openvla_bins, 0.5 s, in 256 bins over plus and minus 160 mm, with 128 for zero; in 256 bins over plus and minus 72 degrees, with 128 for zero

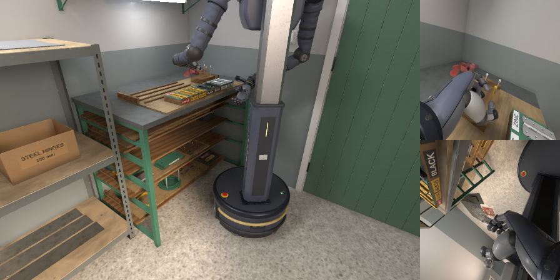R 149 -265 1378, -47 16 -87, -25 92 30, 45, tips 15 17 124, 21 77 125, 4 77 125, -12 78 122, -27 80 109. L -61 -522 1696, 80 37 47, 15 64 -75, 14, tips 17 -26 106, 17 -68 108, 6 -43 74, -10 -40 66, -21 -39 59. Base. Camera 1314, 1 -89 -46

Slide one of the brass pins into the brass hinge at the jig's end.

128 128 128 128 128 128 120 128 128 128 128 128 128 128 128 128 128 128 128 128 128 128 98 118 188 123 135 78 38 128 128 128 128 128 128 128 128 128 128 128 128 128 128 128 128 128 128
